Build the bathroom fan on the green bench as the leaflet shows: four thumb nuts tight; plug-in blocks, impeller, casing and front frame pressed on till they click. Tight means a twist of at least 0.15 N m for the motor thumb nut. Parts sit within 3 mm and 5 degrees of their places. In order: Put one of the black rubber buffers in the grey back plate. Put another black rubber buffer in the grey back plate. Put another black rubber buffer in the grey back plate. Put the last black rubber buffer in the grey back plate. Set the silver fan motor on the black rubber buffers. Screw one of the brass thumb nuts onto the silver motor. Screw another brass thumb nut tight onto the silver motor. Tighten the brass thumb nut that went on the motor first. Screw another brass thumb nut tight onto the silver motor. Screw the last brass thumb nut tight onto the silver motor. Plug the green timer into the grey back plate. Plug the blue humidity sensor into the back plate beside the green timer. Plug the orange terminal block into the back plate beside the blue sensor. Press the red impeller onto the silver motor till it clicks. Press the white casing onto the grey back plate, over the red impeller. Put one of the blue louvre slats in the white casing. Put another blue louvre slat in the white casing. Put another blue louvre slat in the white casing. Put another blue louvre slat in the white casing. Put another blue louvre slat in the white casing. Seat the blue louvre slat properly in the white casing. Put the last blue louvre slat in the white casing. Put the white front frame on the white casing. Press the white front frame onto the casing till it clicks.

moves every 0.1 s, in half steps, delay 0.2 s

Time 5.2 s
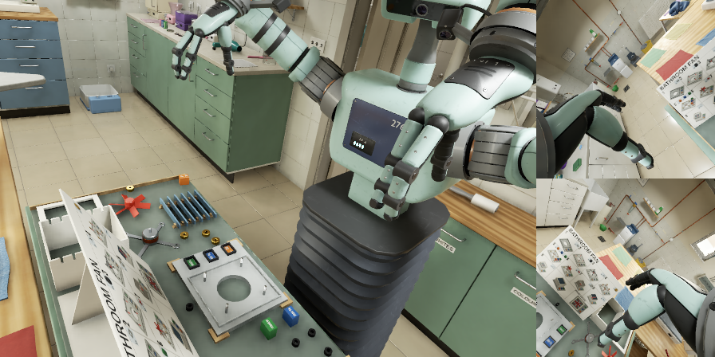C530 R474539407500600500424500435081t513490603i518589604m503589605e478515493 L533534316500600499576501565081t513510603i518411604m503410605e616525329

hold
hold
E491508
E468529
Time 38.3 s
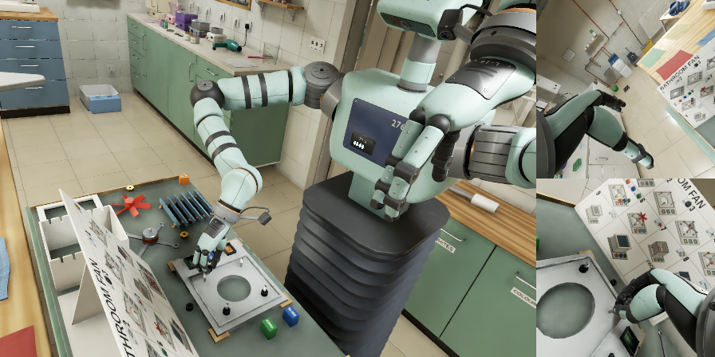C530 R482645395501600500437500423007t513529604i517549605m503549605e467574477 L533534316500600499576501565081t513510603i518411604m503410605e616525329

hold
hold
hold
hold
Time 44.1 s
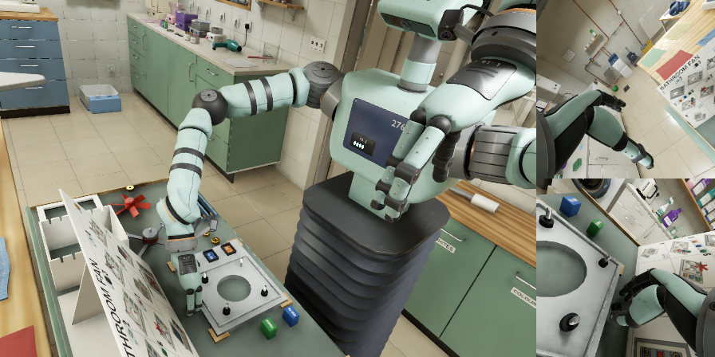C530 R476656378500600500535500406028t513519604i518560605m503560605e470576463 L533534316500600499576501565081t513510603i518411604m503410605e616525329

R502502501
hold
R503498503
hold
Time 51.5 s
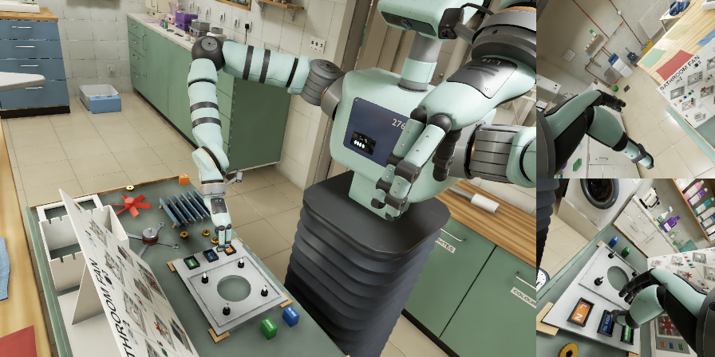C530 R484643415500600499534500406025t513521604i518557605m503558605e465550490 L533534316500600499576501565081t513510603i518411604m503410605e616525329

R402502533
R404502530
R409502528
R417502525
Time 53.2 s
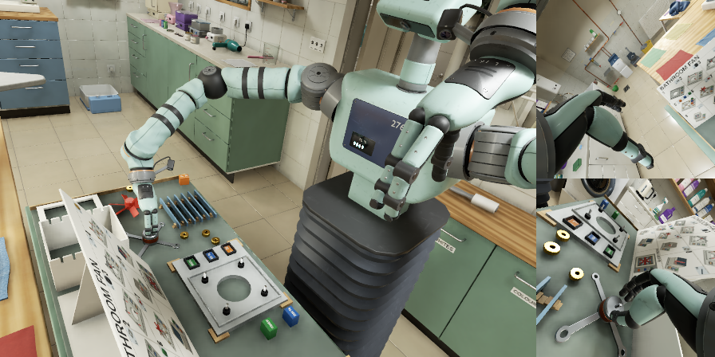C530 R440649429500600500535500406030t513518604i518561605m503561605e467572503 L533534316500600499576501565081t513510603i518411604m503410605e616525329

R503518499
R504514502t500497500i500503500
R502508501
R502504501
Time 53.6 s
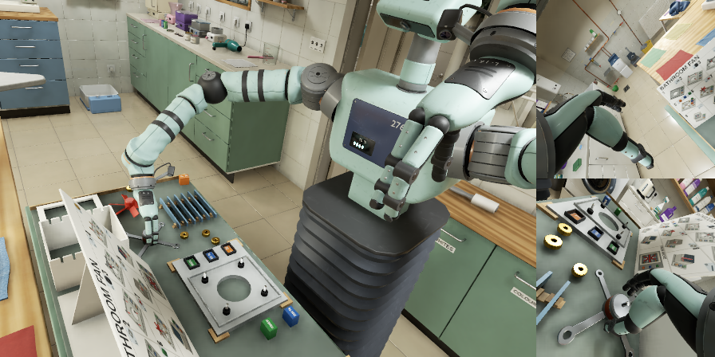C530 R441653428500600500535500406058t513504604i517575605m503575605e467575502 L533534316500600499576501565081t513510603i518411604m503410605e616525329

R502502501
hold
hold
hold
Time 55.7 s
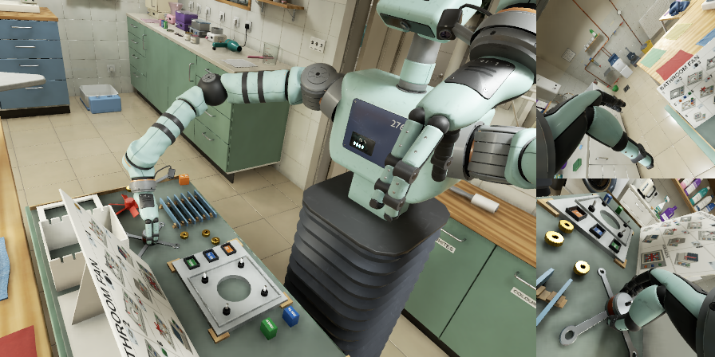C530 R441655428500600500535500406037t513512604i518561605m503562605e467576501 L533534316500600499576501565081t513510603i518411604m503410605e616525329

Rt501523496i499488497m500494498
Rt502527493i499484495m500492497
Rt501517496i499489497m500494498
hold
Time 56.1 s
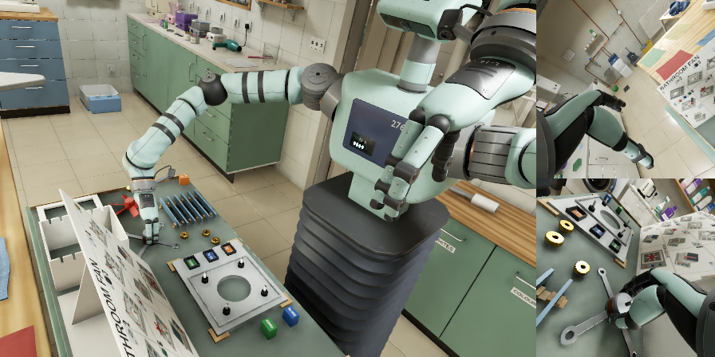C530 R441655428500600500535500406033t513515604i518560605m503561605e467576501 L533534316500600499576501565081t513510603i518411604m503410605e616525329

R503484499
R503466499
R517450492t500517496
R537440481t500519496i500488497m501493498
R558450467t501522495i500486496m501492498e495460498
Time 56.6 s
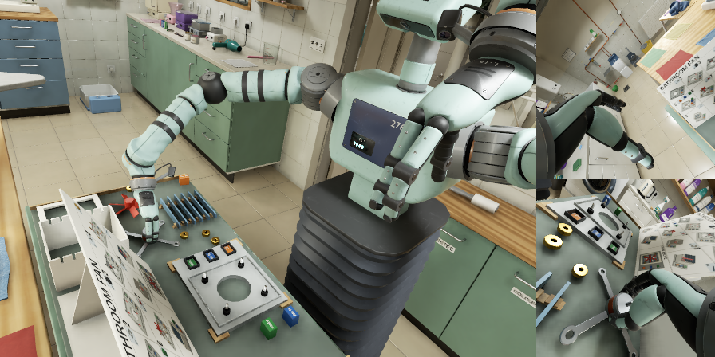C530 R441652428500600500535500406033t513515604i518559605m503561605e467574502 L532534316500600499576501565081t513510603i518411604m503410605e616525329

R577470455t502524493i499485495m501491497e494470484
R585480450t502525493e493478475
R586484448e493480471
R585484450e493478462
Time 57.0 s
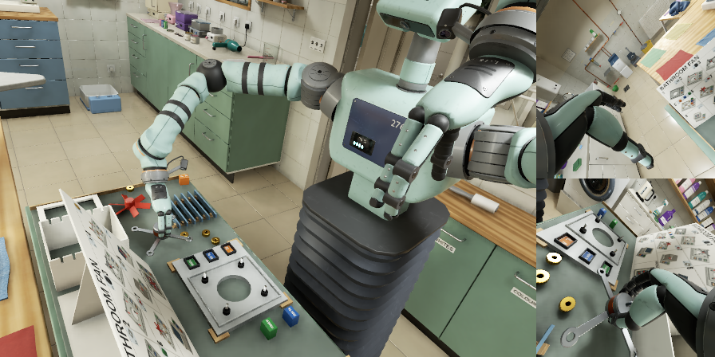C530 R450643423500600500535500406032t513515604i518559605m503561605e466566502 L533534316500600499576501565081t513510603i518411604m503410605e616525329

R585484450e493478451
R585484450e495476441
R588486449e498474436
R588484449e502474426
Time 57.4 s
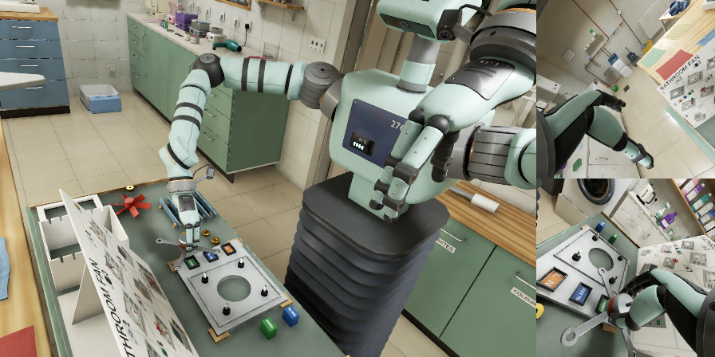C530 R471641410500600500535500406032t513515604i517559605m503561605e465561494 L533534316500600499576501565081t513510603i518411604m503410605e616525329

R587484451
R578492458
R565502465
R543512477
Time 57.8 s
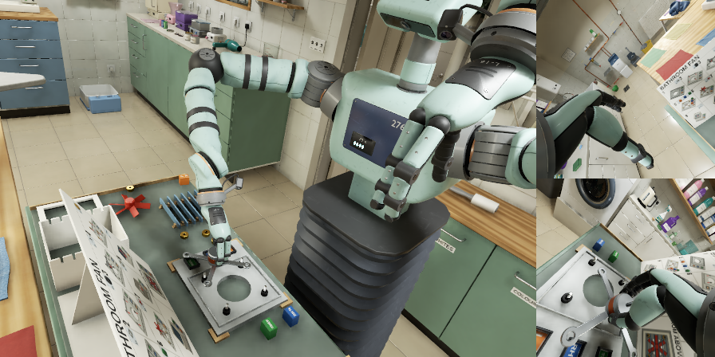C530 R489638398500600500535500406032t513515604i517559605m503561605e465555479 L533534316500600499576501565081t513510603i518411604m503410605e616525329

R522520490
R507518499
R501508503
hold
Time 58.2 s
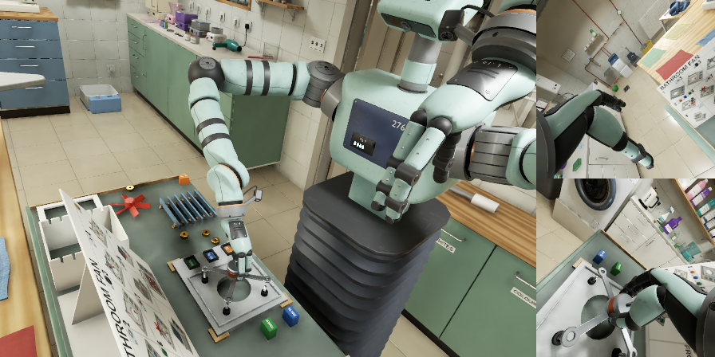C530 R499642392500600500535500406032t513515604i517559605m503561605e466559472 L533534316500600499576501565081t513510603i518411604m503410605e616525329

R503498503
hold
hold
hold
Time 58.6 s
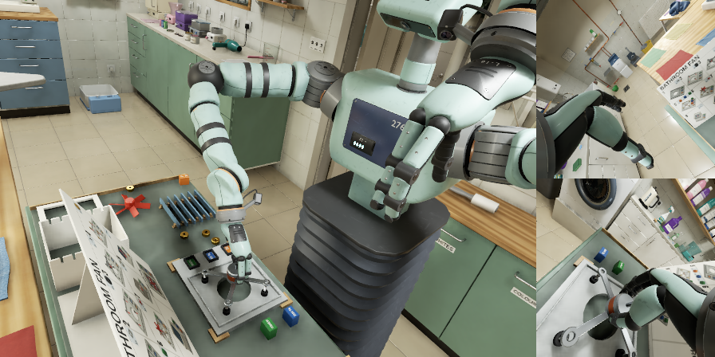C530 R499643393500600500535500406032t513515604i517559605m503561605e466561472 L533534316500600499576501565081t513510603i518411604m503410605e616525329

R501496503499500502500
R502496505499500506500
R502496505499502508500
R503496503498502505500
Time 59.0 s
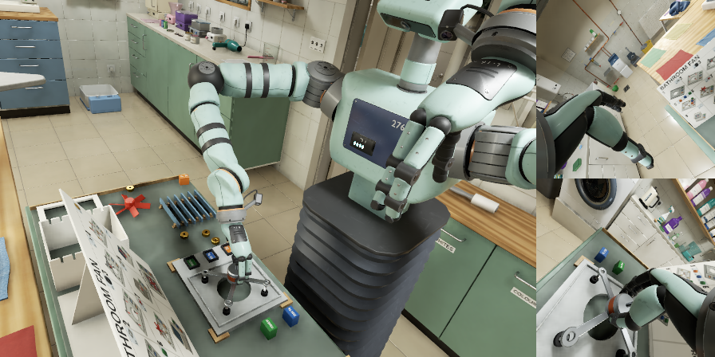C530 R499643392500600500535500406032t513515604i517559605m503561605e466561472 L533534316500600499576501565081t513510603i518411604m503410605e616525329

R503498503
R501500503
R502502501
R504504502
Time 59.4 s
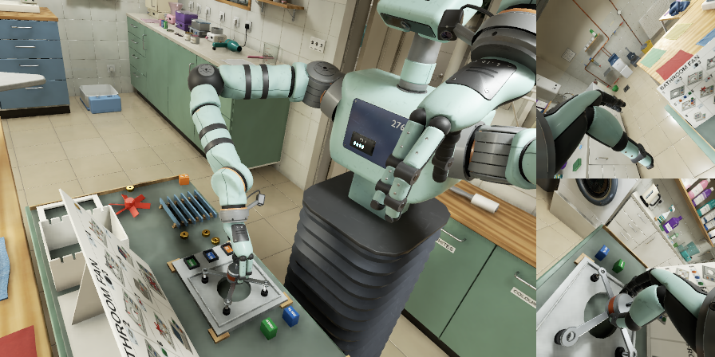C530 R499644393496600499534500406032t513515604i517559605m503561605e466563473 L533534316500600499576501565081t513510603i518411604m503410605e616525329

R501502503
R501502503
R501504503
R501504503
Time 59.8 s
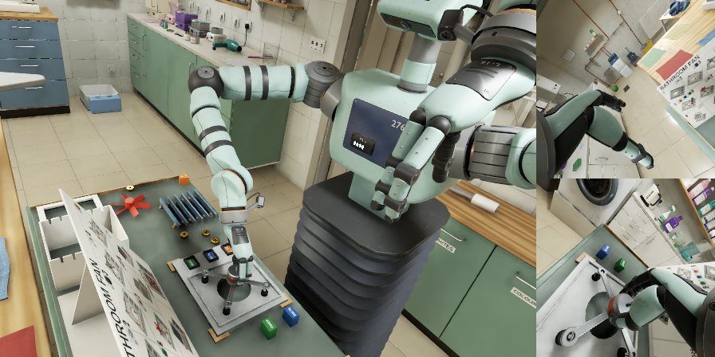C530 R499645393496600499534500406032t513515604i517559605m503561605e466564473 L533534316500600499576501565081t513510603i518411604m503410605e616525329

R501506503
R504506502
R504506502
R501506503
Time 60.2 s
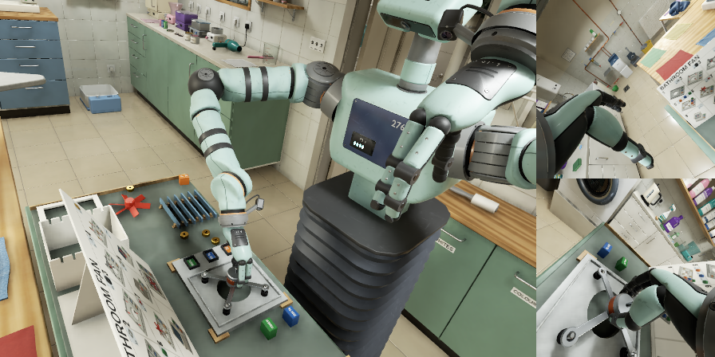C530 R499647393496600499534500406032t513515604i517559605m503561605e466566473 L533534316500600499576501565081t513510603i518411604m503410605e616525329

R501504503
hold
hold
R502498501t502522494i500487496m500492497
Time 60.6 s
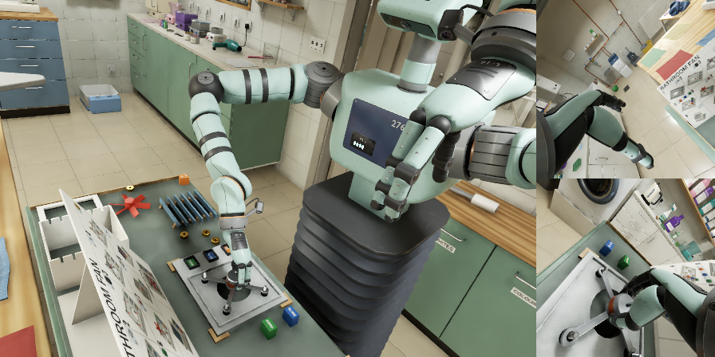C530 R499649393496600499534500406032t513516604i517559605m503561605e466568473 L533534316500600499576501565081t513510603i518411604m503410605e616525329

Rt501510498i500494499m500496499
R501496503t500499500i500501500m500501500
hold
Rt500499500i499502500m500502500
Rt500499500i500502500m500502500
Rt500497500i500504500m500504500
Rt500493500i500509500m500507500
Rt500494500
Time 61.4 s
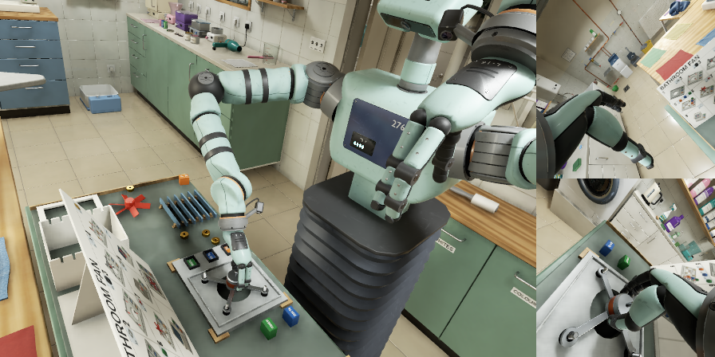C530 R499649393496600499534500406037t513513604i517561605m503564605e466568473 L533534316500600499576501565081t513510603i518411604m503410605e616525329

Rt500497500
hold
hold
Ri500501500
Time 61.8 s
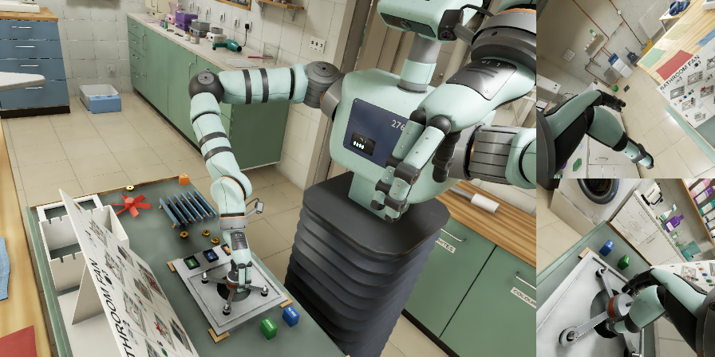C530 R499649393496600499534500406051t513507604i518570605m503570605e466568473 L533534316500600499576501565081t513510603i518411604m503410605e616525329

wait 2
R502486501500496500500
R501472503500490500500
R502462505500480500500
R500454509501472498500
R496456514502468501500
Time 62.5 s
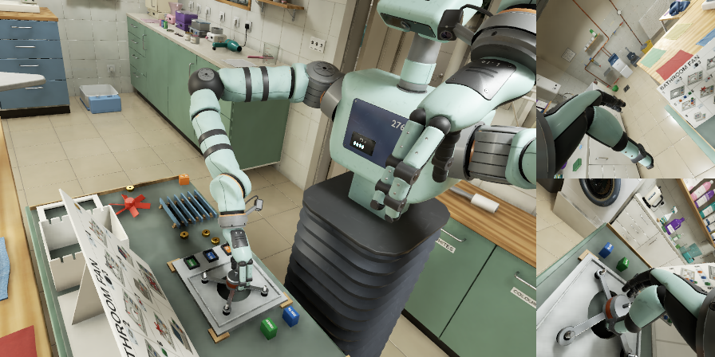C530 R499647393496600499537500407051t513507604i518571605m503570605e466564472 L533534316500600499576501565081t513510603i518411604m503410605e616525329

R493464516502466501500
R491480525501464498500
R489494535501462498500e491540540
R488504538501462498500e494538533
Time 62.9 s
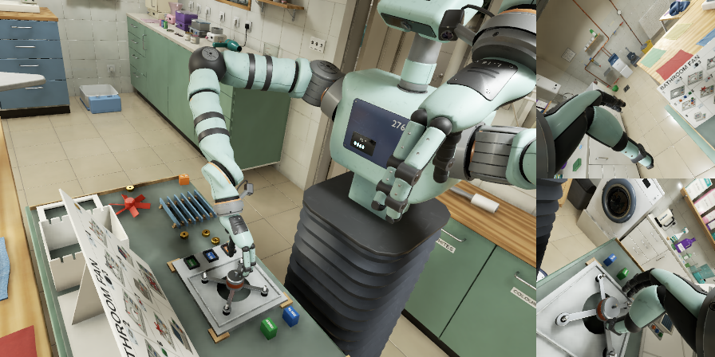C530 R498639395495600498555501416051t513507604i518571605m503570605e466553471 L533534316500600499576501565081t513510603i518411604m503410605e616525329

R486510537501464498500
R486512537503464499500
R486510537502462501500
R488510538500464500500
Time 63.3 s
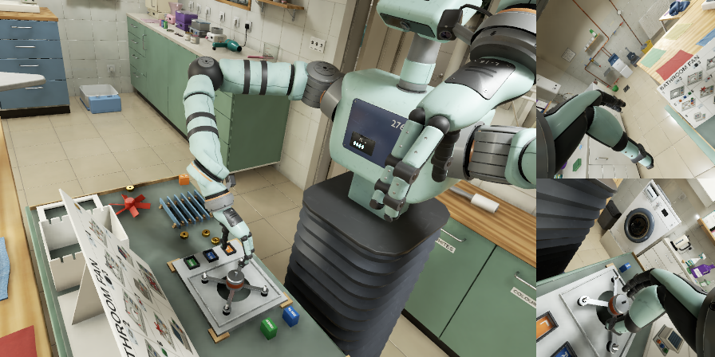C530 R495639403498600498578500438051t513507604i518571605m503570605e465561479 L533534316500600499576501565081t513510603i518411604m503410605e616525329

R486510537501464498500
R485512539503464499500
R486512537502464501500
R486510537502464501500
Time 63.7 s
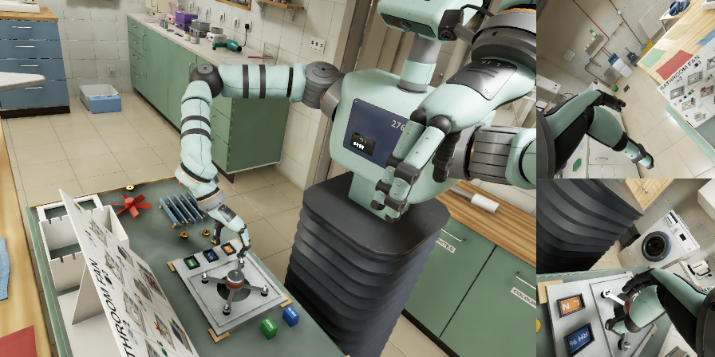C530 R492642411499600498593500462051t513507604i518571605m503570605e465566483 L533534316500600499576501565081t513510603i518411604m503410605e616525329

R486510537502464501500e501502494
R486512537502464501500
R488510538502464501500
R486510537502464501500
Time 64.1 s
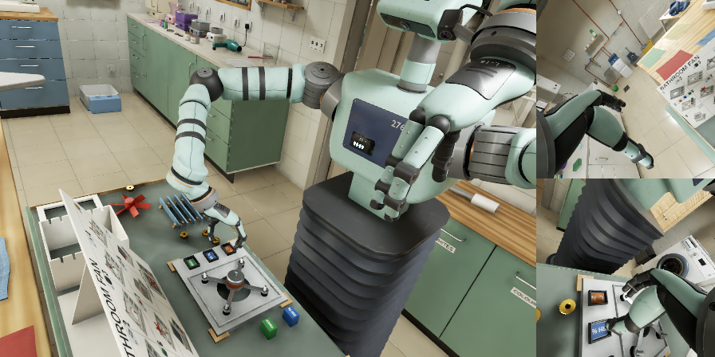C530 R488645419500600498599500489051t513507604i518571605m503570605e465568484 L533534316500600499576501565081t513510603i518411604m503410605e616525329

R486510537503464499500
R487510534503466499500
R489510530502470501500
R491510525502476501500
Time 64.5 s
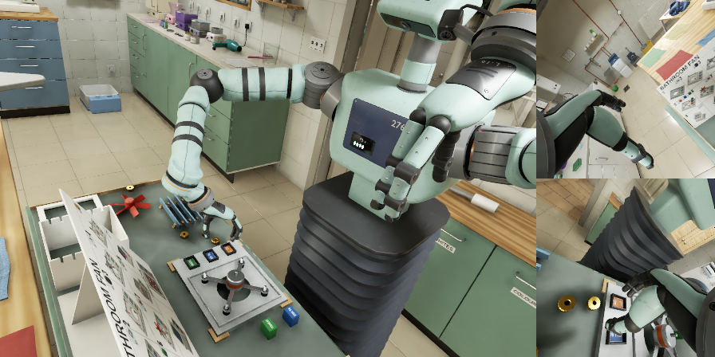C530 R485648427501600499599500516051t513507604i518571605m503570605e465569484 L533534316500600499576501565081t513510603i518411604m503410605e616525329

R495512517502484501500
R499512508500492500500
R500510504
hold
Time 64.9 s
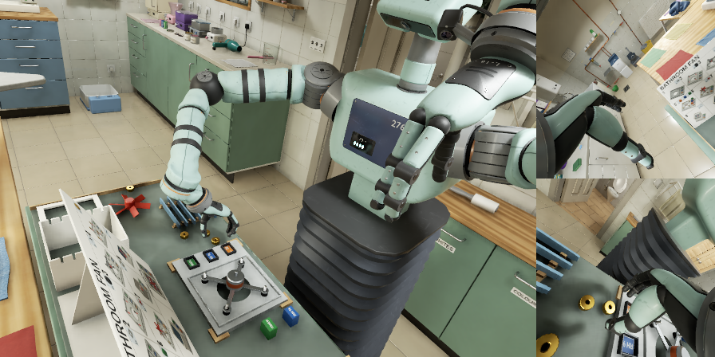C530 R483651432501600500594499534051t513507604i518571605m503570605e465571483 L533534316500600499576501565081t513510603i518411604m503410605e616525329

hold
hold
R502498501t500499500i500502501m500499500
Rt500495501i499507501m500487495
Rt500489500i497513500m501474481
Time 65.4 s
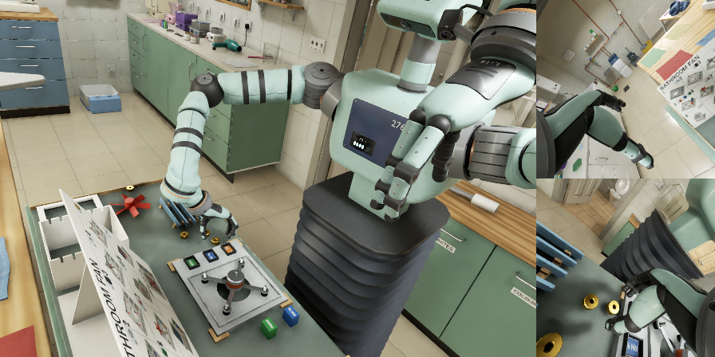C530 R483652432501600500594499535051t513507604i518571605m503570605e466572483 L533534316500600499576501565081t513510603i518411604m503410605e616525329

Rt500485499i496514498m502472467
Rt500488498i496510498m502481468
Ri498505499
hold
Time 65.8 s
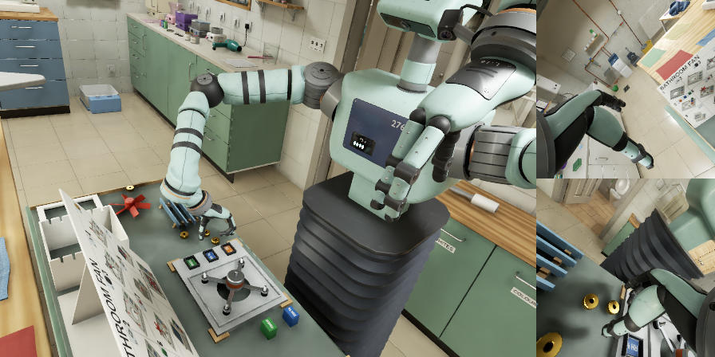C530 R483652432501600500594499535055t512497605i515584605m504545586e466572483 L533534316500600499576501565081t513510603i518411604m503410605e616525329

Rm500499495
Rt500503501i500499500m500500496
R501500503t500512501i500494501m500500497
R500506504499500502500t500516501i500489501
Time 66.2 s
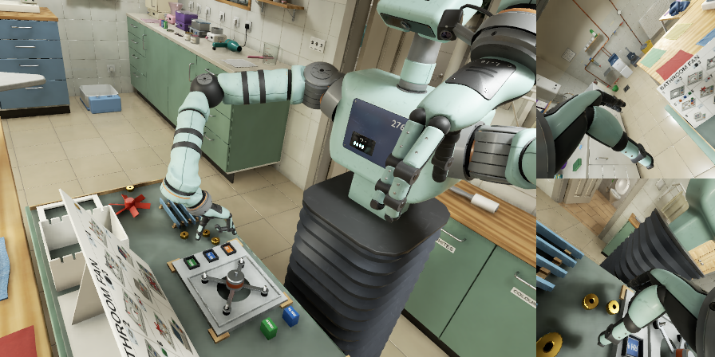C530 R483652432501600500594499535060t513490603i513589604m505537566e466572483 L533534316500600499576501565081t513510603i518411604m503410605e616525329

R500510504t500513500i500485501
R500510504t500512500i500487500
R501510503t500507500i500488500
R502508501t500508500i500495500
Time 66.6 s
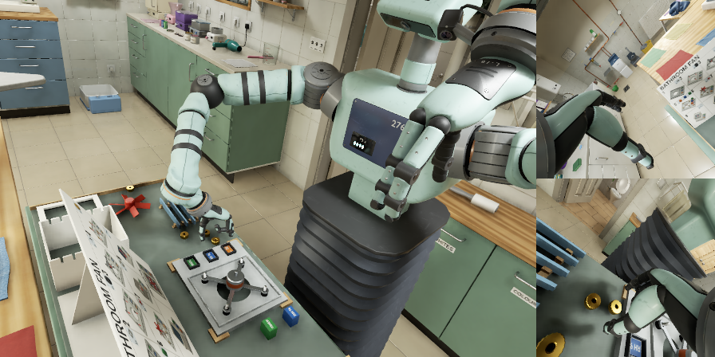C530 R482654433500600500594500535040t513505604i513577605m505537563e466573483 L533534316500600499576501565081t513510603i518411604m503410605e616525329

R502504501i500495500
R504502502t500503500i500496500
Rt501500500i500497500
R501500503t501513498i501485498m500500498
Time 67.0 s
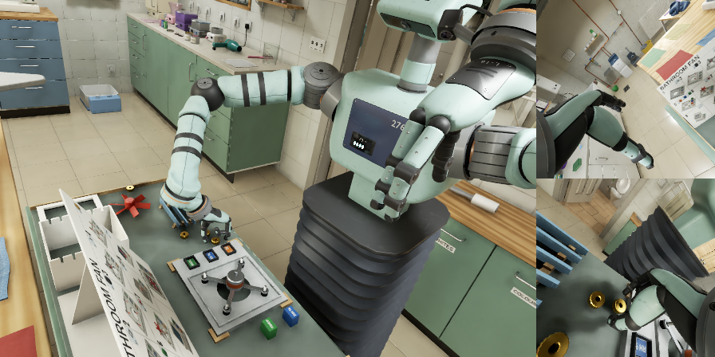C530 R482656433500600500594500535025t512514604i513567605m505537563e466574483 L533534316500600499576501565081t513510603i518411604m503410605e616525329

Rt500501500i500499500m500500499
Rm500500501
Rm500500501
hold
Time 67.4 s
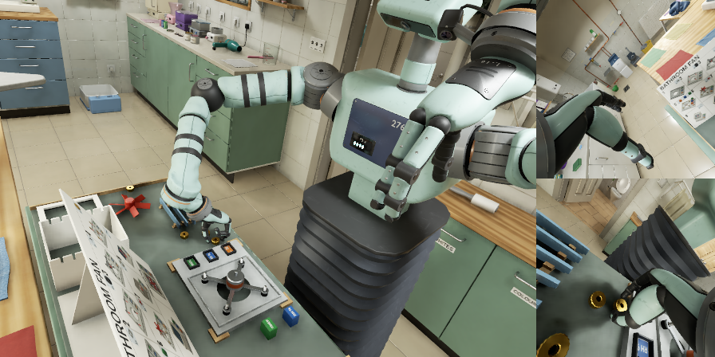C530 R482657433500600500594500535014t513520604i513557605m505537562e466575483 L533534316500600499576501565081t513510603i518411604m503410605e616525329

Rt500501500i500499500
Rt500506500i500495500
hold
Ri500495500
Rt500504500i500495500
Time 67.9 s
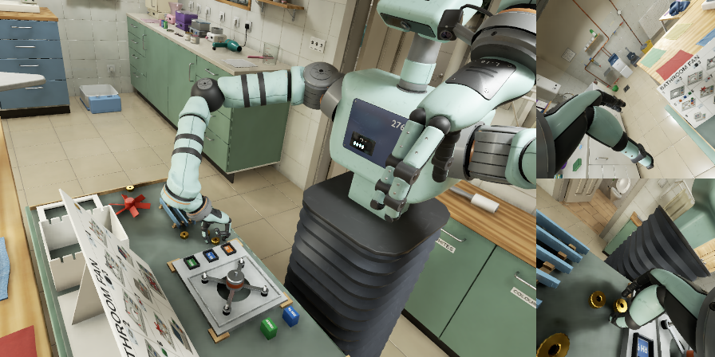C530 R482657433500600500594500535020t513517604i513562605m505537562e466575483 L533534316500600499576501565081t513510603i518411604m503410605e616525329

Rt500504500i500495500
Rt500504500i500495500
Rt500499500i500495500
Rt500503499i500496499
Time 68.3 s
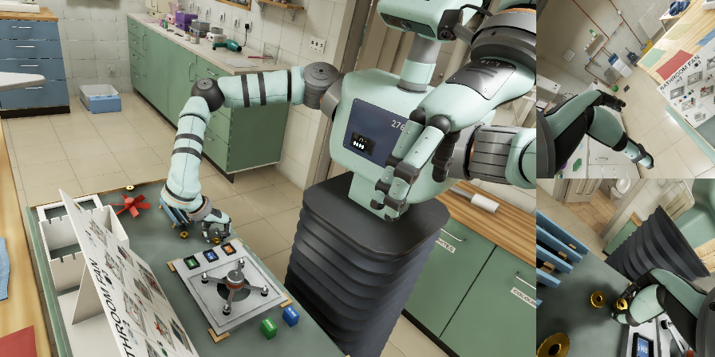C530 R482657433500600500594500535010t513523604i513555605m505537562e466575483 L533534316500600499576501565081t513510603i518411604m503410605e616525329

Rt501508497i501492497m500500498
Rt501514496i502490496m500500497
hold
Ri502489497m500500497
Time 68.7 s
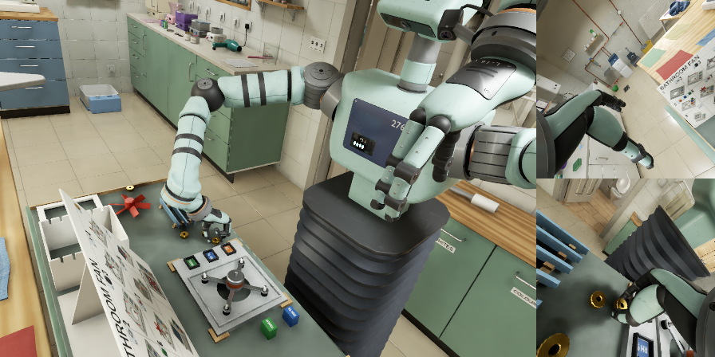C530 R482657433500600500594500535009t513523604i513552605m505537562e466575483 L533534316500600499576501565081t513510603i518411604m503410605e616525329

R502496501
Rt501511497m500500497
hold
R503484499
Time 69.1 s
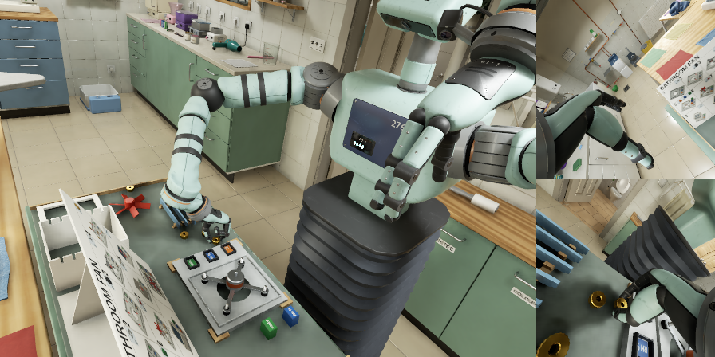C530 R482657433500600500594500535007t512525604i514553605m505537558e466575483 L533534316500600499576501565081t513510603i518411604m503410605e616525329

R502466495500502500500i501489496m500500498e495474496
R507454475500508500500
R514452447500514500500
R520456424500518500500t502512497m500500498
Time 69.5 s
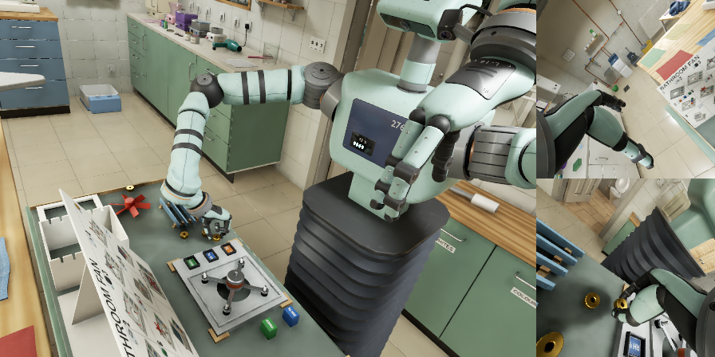C530 R483652431500600499594500534007t512525604i514552605m505537556e466572483 L533534316500600499576501565081t513510603i518411604m503410605e616525329

R522460409500520500500
R522464405500520500500
R522464405500522500500
R525464404500522500500e522510440
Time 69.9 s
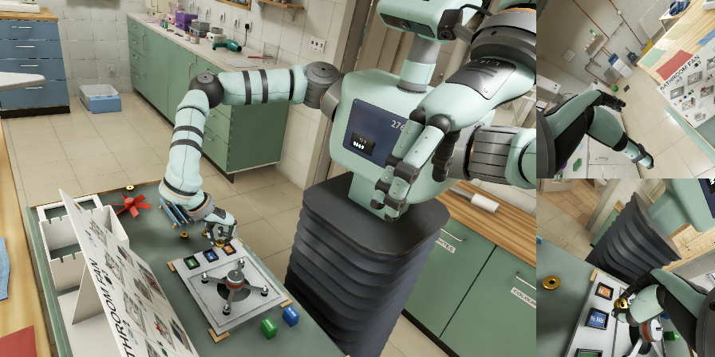C530 R487643414500600500598500521007t513525604i513553605m506537554e466569473 L533534316500600499576501565081t513510603i518411604m503410605e616525329

R524464406497522501500e525522439
R524470406497522501500e531528439
R524476406497524501500e538536434
R519504421498524499500e540538443
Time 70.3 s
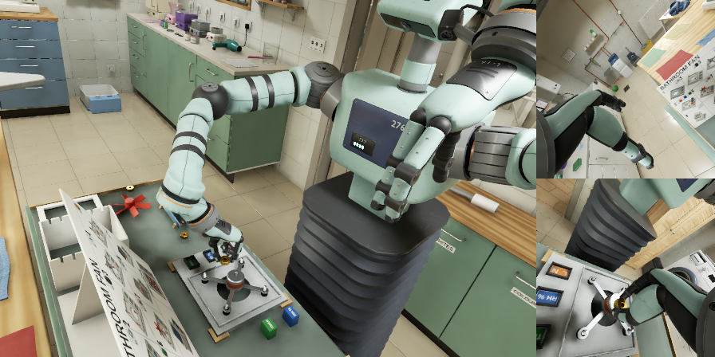C530 R491636392500600500600500505007t513525604i513553605m506537553e471570459 L533534316500600499576501565081t513510603i518411604m503410605e616525329

R513538445498524499500
R507546468499518502500
R502540490498510504500
R499526502497506503500
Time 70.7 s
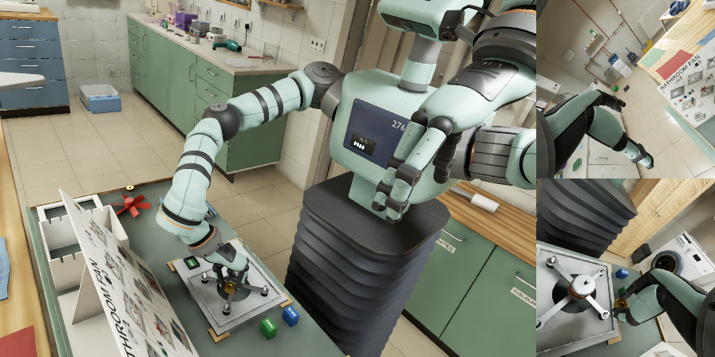C530 R495638377501600501599499489007t513525604i513553605m506537553e479578447 L533534315500600499576501565081t513510603i518411604m503410605e616525329

R500514504
R500504504
hold
hold
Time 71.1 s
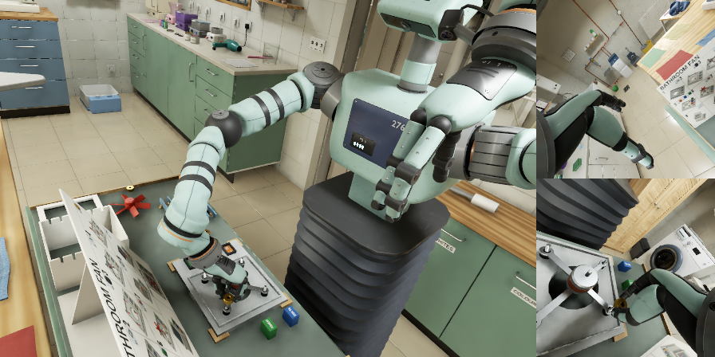C530 R495645376500600500599500484007t513525604i513553605m506537553e481582446 L533534316500600499576501565081t513510603i518411604m503410605e616525329

hold
hold
R500498504
R499498506
hold
